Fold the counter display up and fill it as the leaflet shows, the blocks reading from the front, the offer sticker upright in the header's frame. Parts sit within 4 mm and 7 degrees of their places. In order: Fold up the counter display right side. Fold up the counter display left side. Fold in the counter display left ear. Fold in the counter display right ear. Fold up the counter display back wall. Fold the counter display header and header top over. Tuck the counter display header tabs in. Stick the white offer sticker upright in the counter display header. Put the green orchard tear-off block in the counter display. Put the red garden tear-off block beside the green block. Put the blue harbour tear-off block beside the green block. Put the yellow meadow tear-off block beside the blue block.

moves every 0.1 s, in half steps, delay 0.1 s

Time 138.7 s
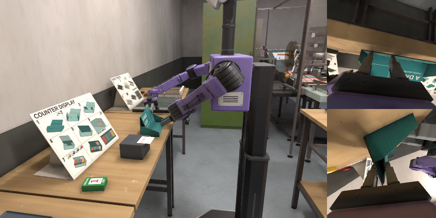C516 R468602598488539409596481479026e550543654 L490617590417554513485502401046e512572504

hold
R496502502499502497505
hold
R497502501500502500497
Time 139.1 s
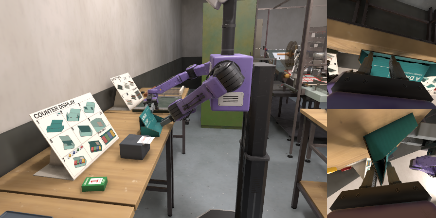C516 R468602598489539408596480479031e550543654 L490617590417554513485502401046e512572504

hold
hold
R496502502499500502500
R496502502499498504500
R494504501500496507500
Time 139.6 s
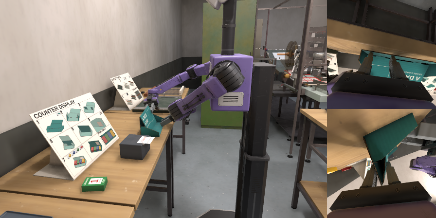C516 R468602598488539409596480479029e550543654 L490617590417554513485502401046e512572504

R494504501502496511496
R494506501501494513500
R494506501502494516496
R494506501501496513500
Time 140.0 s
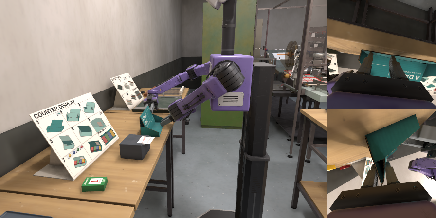C516 R468602598488538408597485481026e550544654 L490617590417554513485502401046e512572504

R494508501502498511496
hold
R494508501502500504500
hold
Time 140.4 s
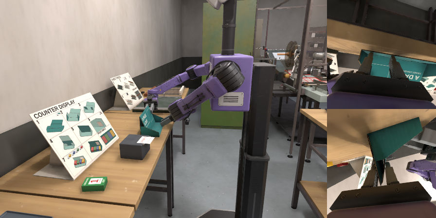C516 R468602598488537408598491484025e550544654 L490617590417554513485502401046e512572504

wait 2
L496502499499500497500
L496502495499498494500
L494498494498498492500
R497508501502502501506 L493496493498498489500
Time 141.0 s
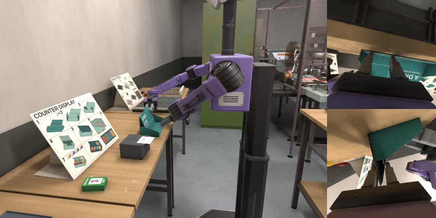C516 R468602598489537408598491484024e550544654 L490617590417554513485502401046e511572504

L491494492499500487500
R500508500503502499506 L488494492498500484506
L482496491498500484500
L476500489498500482518
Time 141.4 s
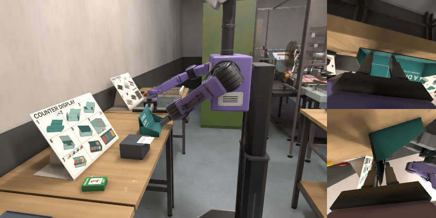C516 R467602598488537408598491484024e550544654 L488616588420559512486502401046e509571503

L472502491497500483500
R500508500502500501500 L470504492497500483512
L467504495499500487500e497508486
L467504499498500492514
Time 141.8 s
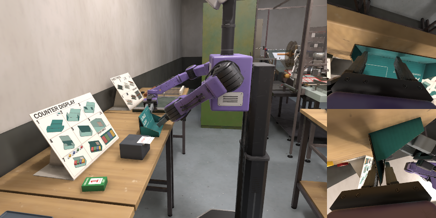C516 R467602598488537408598491484023e550544654 L484616587426567511486501401076e507571500

L467506502
L471506504
hold
L489502502
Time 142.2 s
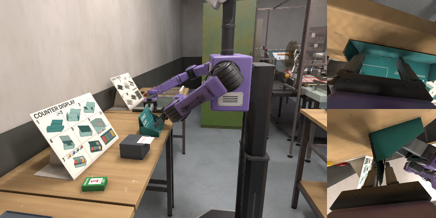C516 R467602598489537408598491484023e550544654 L479617587429569511486501401090e507572499

hold
hold
hold
R500508500503502499490
L497500505
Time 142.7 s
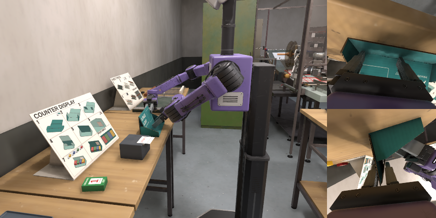C516 R467602598489537408598491484023e549544654 L478617587429569511486501401090e507572499

R500508500502502501508 L494500508
R502508501503500502500 L492500509
R499500502500500500500 L500500500
L502500497
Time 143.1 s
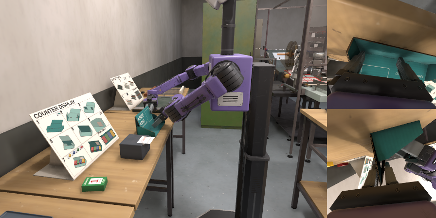C516 R467602598488537408598491484022e550544654 L477617588429569511486501401090e508571500

hold
R498498499500500500503
hold
R499500497500500500508
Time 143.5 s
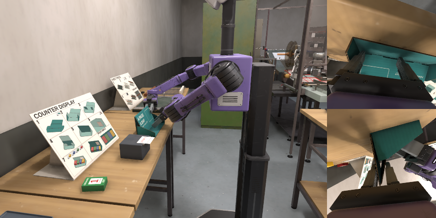C516 R467602599489537408598490484025e550544654 L478617588429569511486501401090e507571499

R501500496
R500502493 L498502499500502500500
R501504488501502503500 L497502501500504500500
R501508484502504504500 L496502499499506502500
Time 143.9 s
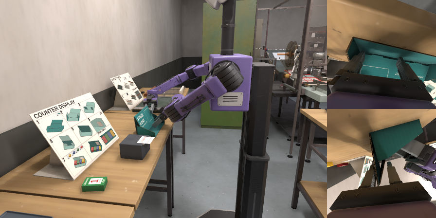C516 R467602598489537408598490484033e549544654 L478617588429569511486501401090e507571499

R501508481502504504500 L494500501501506503500
R500510478502506504500 L494498501501508503500
R500510478501506506500 L496498502501508503500
R500510478503506507500 L494498501501508503500
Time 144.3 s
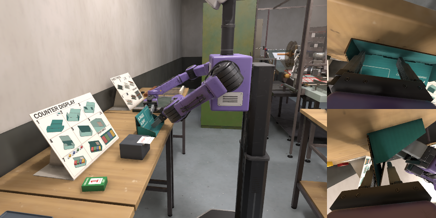C516 R467603596486538408598492482033e550544654 L477617588428569513483501401090e507572498

R499508483503506507500 L496500499501506503500
R500506486502506504500 L496500499502506501500
L497500501
hold
